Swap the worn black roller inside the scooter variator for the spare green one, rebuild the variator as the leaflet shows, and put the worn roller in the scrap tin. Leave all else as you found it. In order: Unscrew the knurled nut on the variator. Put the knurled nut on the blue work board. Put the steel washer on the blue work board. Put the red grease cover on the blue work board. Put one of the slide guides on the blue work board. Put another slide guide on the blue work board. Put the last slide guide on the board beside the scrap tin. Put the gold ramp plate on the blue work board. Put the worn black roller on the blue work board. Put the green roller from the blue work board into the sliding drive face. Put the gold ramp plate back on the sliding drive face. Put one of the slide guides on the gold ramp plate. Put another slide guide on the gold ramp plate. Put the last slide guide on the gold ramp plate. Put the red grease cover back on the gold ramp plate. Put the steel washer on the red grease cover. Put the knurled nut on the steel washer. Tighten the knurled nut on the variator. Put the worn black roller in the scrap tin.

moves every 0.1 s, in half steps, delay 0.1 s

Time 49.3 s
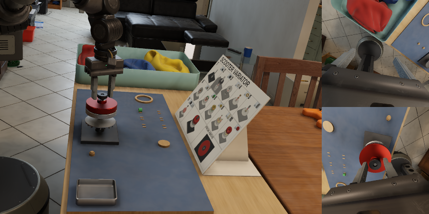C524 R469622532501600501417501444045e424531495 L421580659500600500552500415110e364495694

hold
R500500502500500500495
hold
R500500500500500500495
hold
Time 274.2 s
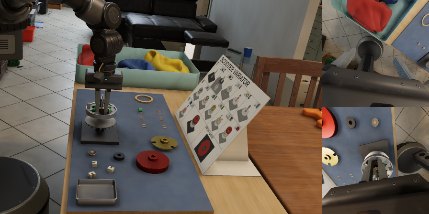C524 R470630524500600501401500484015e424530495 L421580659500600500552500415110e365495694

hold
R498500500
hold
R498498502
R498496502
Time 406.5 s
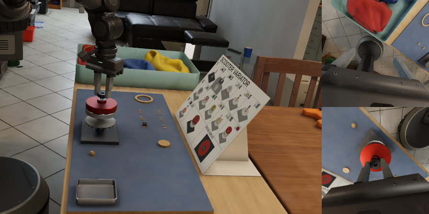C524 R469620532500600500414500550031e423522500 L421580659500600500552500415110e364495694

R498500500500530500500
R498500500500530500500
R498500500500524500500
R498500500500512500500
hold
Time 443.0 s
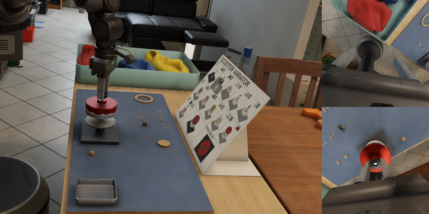C524 R469621532500600500479500402030e424529495 L421580659500600500552500415110e364495694

R500500500500532500500
R500500500500532500500
R500500500500530500500
R500500500500530500500
R500500500500530500500
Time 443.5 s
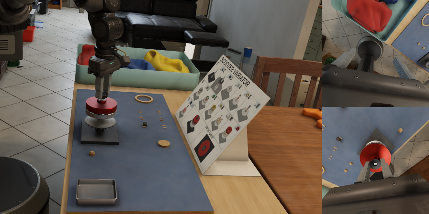C524 R469621532500600500452500412030e424530495 L421580659500600500552500415110e364495694

R500500500500530500500
R500500500500530500500
R500500500500532500500
R500500500500524500500
R500500500500512500500
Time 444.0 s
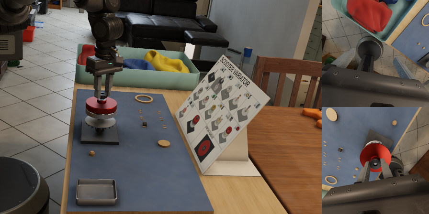C524 R469621532500600500429500429030e424531495 L421580659500600500552500415110e364495694

hold
hold
R500500500500504500500
R500500500500532500500
R500500500500564500500
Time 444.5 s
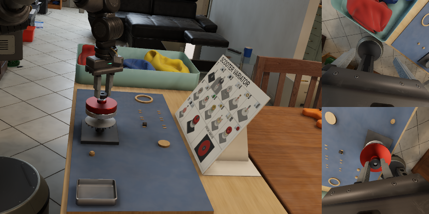C524 R469621532500600500425500434030e424531495 L421580659500600500552500415110e364495694

R500500500500578500500
R500500500500580500500
R500500500500582500500
R500500502500582500500
R500500502500582500500
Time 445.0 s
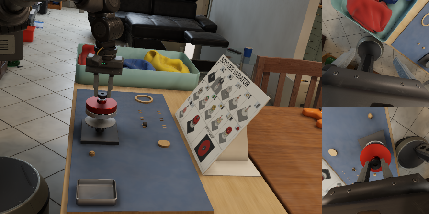C524 R469621531500600500400500501030e424532494 L421580659500600500552500415110e364495694

R500500500500580500505
R500500500502580500500
R500500500500580500500
R500500500500580500500
R500500500500580500505
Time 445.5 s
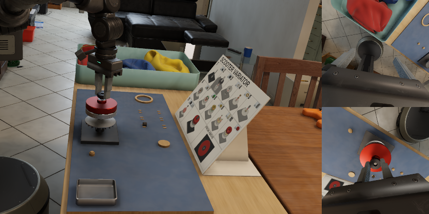C524 R469621532500600500428500569029e425534493 L421580659500600500552500415110e364495694

R500500500500580500500
R500500500500580500500
R500500500500576500500
R500500500500548500500
hold
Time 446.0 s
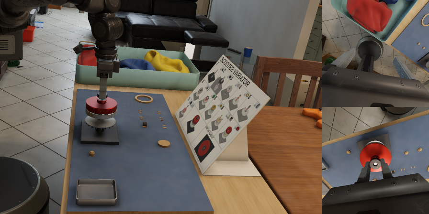C524 R469621532500600500491500600029e425536492 L421580659500600500552500415110e364495694

hold
hold
R500500500500500500518
hold
hold
hold
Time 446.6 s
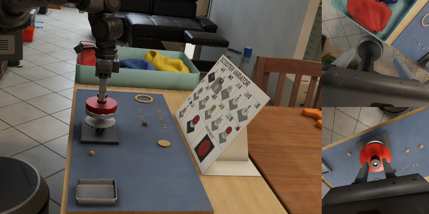C524 R469621532500600500494500600046e425536492 L421580659500600500552500415110e364495694

hold
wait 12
R500500500500486500500
R500500500500462500500
R500498500500444500500
R498498500500438500500
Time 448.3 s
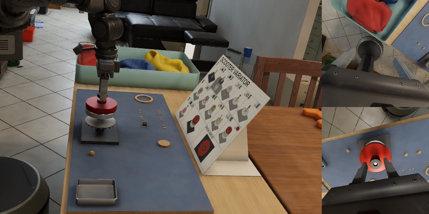C524 R469621532500600500475500597047e425536492 L421580659500600500552500415110e364495694

R498500500500438500500
R500500502500438500500
R500500502500438500500
R500500500500438500500
R498500500500440498500
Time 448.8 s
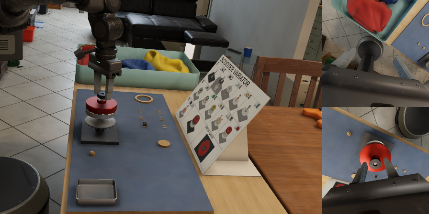C524 R469621532500600500426500567047e425535493 L421580659500600500552500415110e364495694

R500500500500438498500
R500500500498438500500
R500498500498438500500
R500498500500438500500
R500500500500440500500
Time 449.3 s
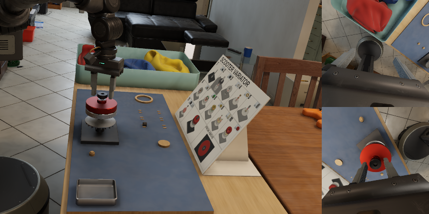C524 R469621532501600500401501515047e424534493 L421580659500600500552500415110e364495694

R500500500500440500500
R500500502500438500500
R500498500500438500500
R500498500500438500500
R500500500500438498500
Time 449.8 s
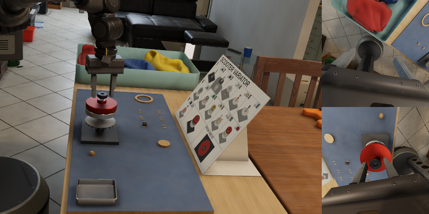C524 R469621532500600500409501458047e424533494 L421580659500600500552500415110e364495694

R500500500500438498500
R500500500500440500500
R500500502500438500500
R500500502500438500500
R498498500498438500500
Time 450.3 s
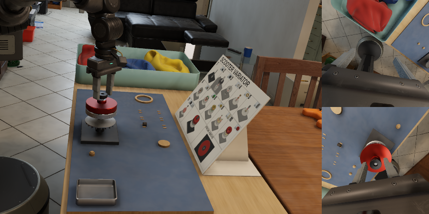C524 R470621532501600501447501415047e424532494 L421580659500600500552500415110e364495694

R498498500498438500500
R500500500500440500500
R500500500500438500500
R500500500500452500500
R500500500500476500500
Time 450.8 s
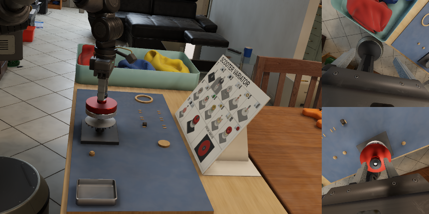C524 R469621532500600500501500400047e424531495 L421580659500600500552500415110e364495694

hold
hold
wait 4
R498500500500500500495
hold
hold
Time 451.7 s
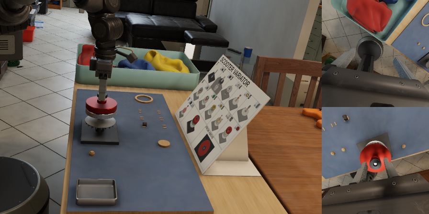C524 R469621532500600500507500400047e424531495 L421580659500600500552500415110e364495694

R500498500500500500495
hold
R500500500500500500495
hold
R500500502500500500495
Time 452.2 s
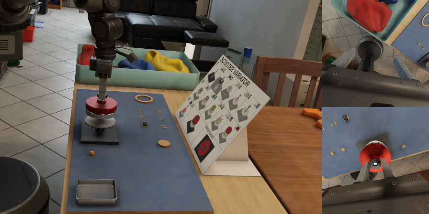C524 R469621532500600501507501400033e424531495 L421580659500600500552500415110e364495694

hold
R500500500500500500495
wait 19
R500500500500518500500
R500500500500550500500
R500500500500574500500
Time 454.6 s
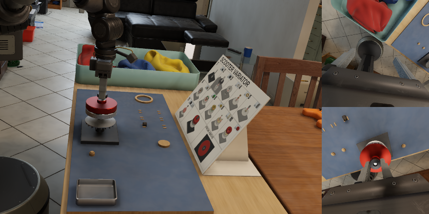C524 R469621532500600500502500400029e424531495 L421580659500600500552500415110e364495694

R500500500500580500500
R500500500500578500500
R500500500500578500500
R500500500500580500500
R500500500500580500500
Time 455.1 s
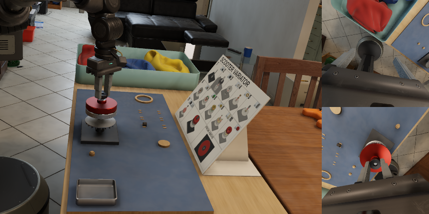C524 R469621532500600500436500423029e424532494 L421580659500600500552500415110e364495694

R500500500500580500500
R500500500500580500500
R500500500500580500500
R500500500500580500500
R500500500500580500500
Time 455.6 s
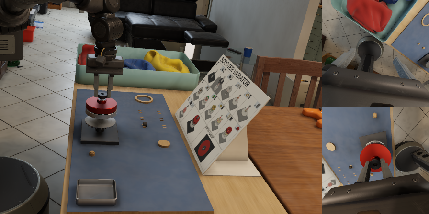C524 R469621532501600500401500488029e425534493 L421580659500600500552500415110e364495694

R500500500500580500500
R500500500500580500500
R500500500500580500500
R500500500500580500500
R500500500500580500500
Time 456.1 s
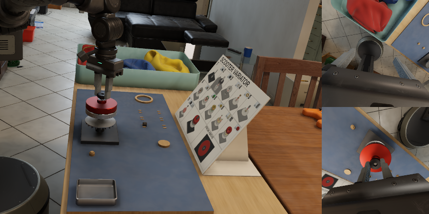C524 R469621532500600500419500559029e425535493 L421580659500600500552500415110e364495694

R500500500500580500500
R500500500500580498500
R500500500500580498500
R500500500500562500500
R500500500500530500500
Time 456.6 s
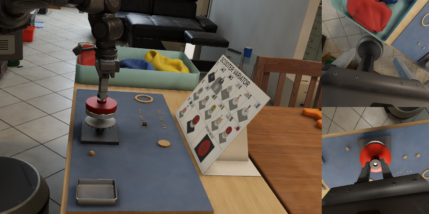C524 R469621532500600499480501598029e425537492 L421580659500600500552500415110e364495694

hold
hold
R500500500500500500518
hold
hold
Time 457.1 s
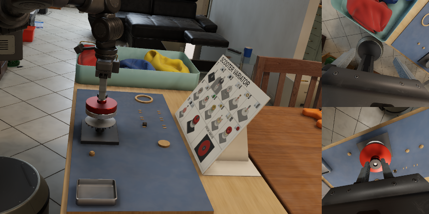C524 R469621532500600499494501600039e426537492 L421580659500600500552500415110e364495694

hold
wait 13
R500500500500486500500
R500500500500462500500
R500498500500444500500
R498498500500438500500
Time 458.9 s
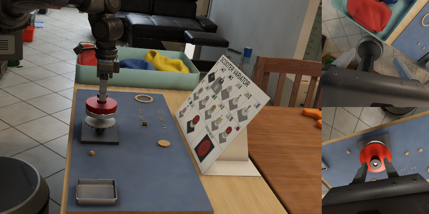C524 R469621532500600499481501598047e426537492 L421580659500600500552500415110e364495694

R498500502500438500500
R500500502500440500500
R500500500500438500500
R500500500500438500500
R500498500500438498500
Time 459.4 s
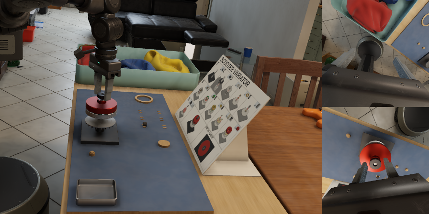C524 R469621532500600500430500571047e425536492 L421580659500600500552500415110e364495694

R500498500498438498500
R500500500498438500500
R500500500500440500500
R500500500500440500500
R500500500500438500500
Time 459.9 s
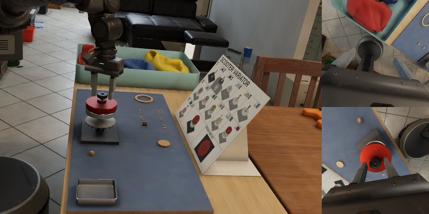C524 R469621532501600500402501521047e425535493 L421580659500600500552500415110e364495694

R500500500500438500500
R500498500500438500500
R500498502500438500500
R498500502500438500500
R498500500500438500500
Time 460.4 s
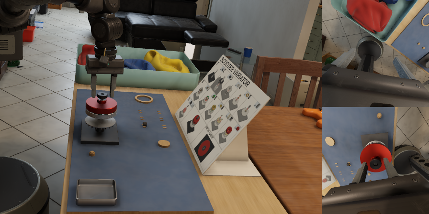C524 R469621532501600500407501464047e424534493 L421580659500600500552500415110e364495694

R500500500500438498500
R500500500500438498500
R500500500500438500500
R500498500500440500500
R500498500500438500500
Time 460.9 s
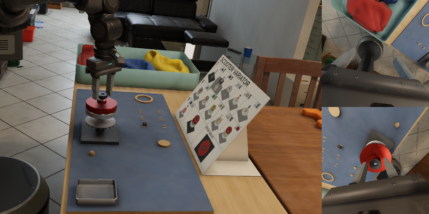C524 R469621532501600501442501418047e424534493 L421580659500600500552500415110e364495694

R500500500498438500500
R500500500498440500500
R500500502500440500500
R500498502500452500500
R500498500500476500500
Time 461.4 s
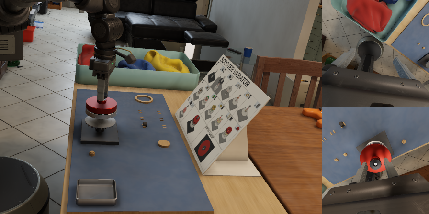C524 R469621532501600501496501400047e424533494 L421580659500600500552500415110e364495694

hold
hold
R498500500
hold
hold
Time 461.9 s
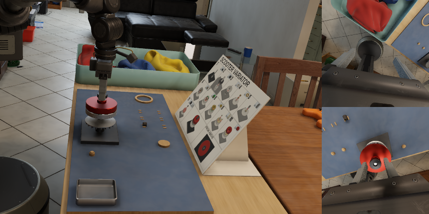C524 R469621532500600501507501400047e424532494 L421580659500600500552500415110e364495694

hold
R500500500500500500495
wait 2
R500500502500500500495
hold
R500500500500500500495
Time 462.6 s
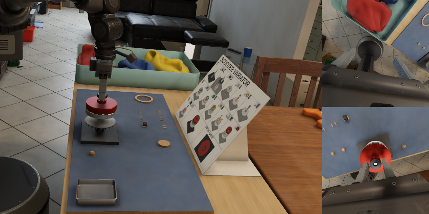C524 R469621532500600501507501400037e424533494 L421580659500600500552500415110e364495694

hold
R498498500500500500495
hold
R498498500500500500495
hold
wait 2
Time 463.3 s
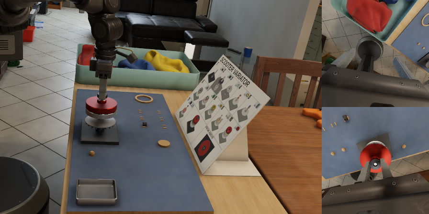C524 R469621532500600501507501400029e424533494 L421580659500600500552500415110e364495694

hold
hold
hold
hold
R500500500
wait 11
R500500500500518500500
R500500500500550500500
R500500500500572500500
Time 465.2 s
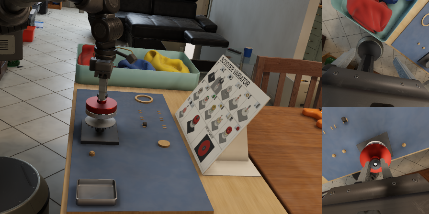C524 R469621532501600501496501400029e424533494 L421580659500600500552500415110e364495694

R500500500500580500500
R500500500500580500500
R500500500500578500500
R500500500500578500500
R500500500500580500500
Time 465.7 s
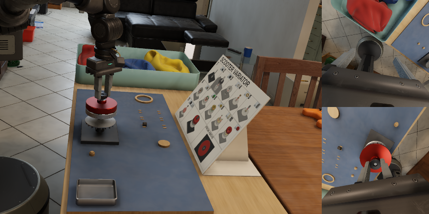C524 R469621532501600500430501428029e424534493 L421580659500600500552500415110e364495694

R500500500500580500500
R500500500500580500500
R500500500500580500500
R500500500500580500500
R500500500500580500500
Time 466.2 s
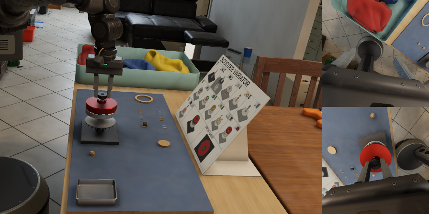C524 R469621531501600500400501495029e425535493 L421580659500600500552500415110e364495694

R500500500500580498500
R500500500500578498500
R500500502500580500500
R500500502500580500500
R500500502502580498500
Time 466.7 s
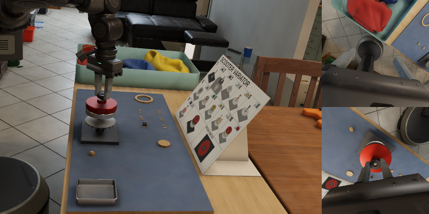C524 R469621532500600499423501564029e426537492 L421580659500600500552500415110e364495694

R500500502500580498500
R500500500500580500500
R500500500500580500500
R500500500500562500500
R500500500500530500500
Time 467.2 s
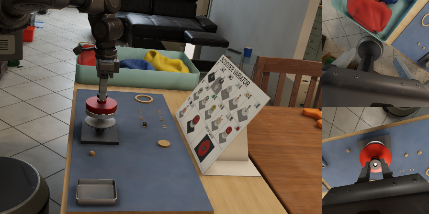C524 R469622532500600499486501599029e426538492 L421580659500600500552500415110e364495694

hold
hold
R500500500500500500518
hold
hold
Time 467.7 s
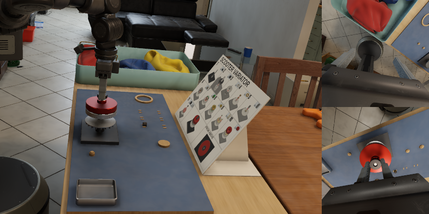C524 R469622532500600499494501600037e426538492 L421580659500600500552500415110e364495694

hold
hold
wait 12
R500500500500486500500
R500500500500462500500
R500498500500444500500
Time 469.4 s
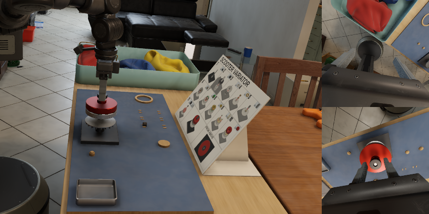C524 R469622532500600499486501599047e426538492 L421580659500600500552500415110e364495694

R500498500500438500500
R500500500500438500500
R500500500500438500500
R500500500498438500500
R498500502498438500500
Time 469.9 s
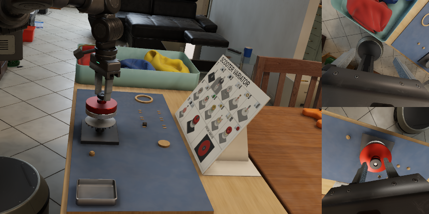C524 R469622531500600499434501575047e426538492 L421580659500600500552500415110e364495694

R498500502500438500500
R500500500500438500500
R500498500500440498500
R500498500500440498500
R500500500500438500500
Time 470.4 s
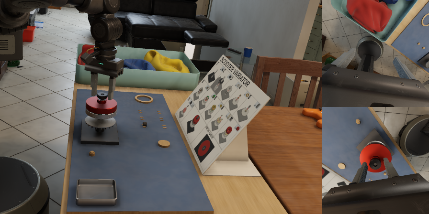C524 R469621532502600499404502527047e425537492 L421580659500600500552500415110e364495694

R500500500500438500500
R502500500500438500500
R502498500500438500500
R500500502500438500500
R498500502500438500500
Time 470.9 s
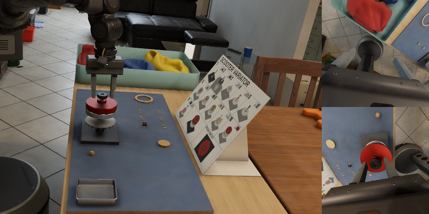C524 R470621532502600500405502469047e425536492 L421580659500600500552500415110e364495694

R498500500500438500500
R500498500500440500500
R500498500500440498500
R500500500498438498500
R500500500498438500500
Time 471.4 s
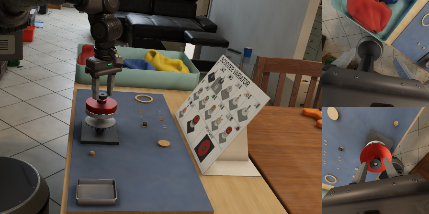C524 R469621532502600501437502422047e424535492 L421580659500600500552500415110e364495694

R500500500500438500500
R500500502500438500500
R498500502500438500500
R498498500500440500500
R500498500500454500500
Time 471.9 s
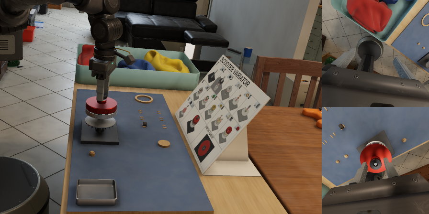C524 R469622532501600501491501400047e424534493 L421580659500600500552500415110e364495694

R500500500500478500500
R500500500500494500500
hold
hold
R498500500
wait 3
R500500500500500500495
hold
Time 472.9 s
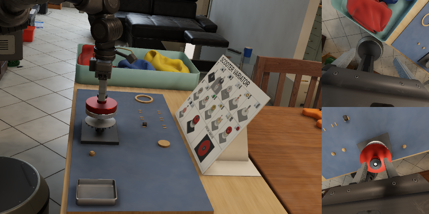C524 R469622532501600501506501400047e424534493 L421580659500600500552500415110e364495694

hold
R500500502500500500495
hold
R500498500500500500495
hold
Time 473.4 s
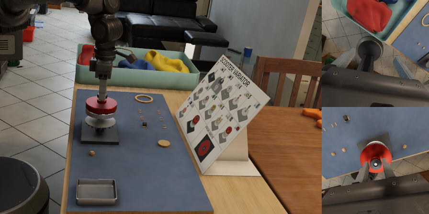C524 R469622532501600501506501400037e424534493 L421580659500600500552500415110e364495694

R498500500500500500495
hold
R498500502500500500495
hold
R500500500
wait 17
R500500500500518500500
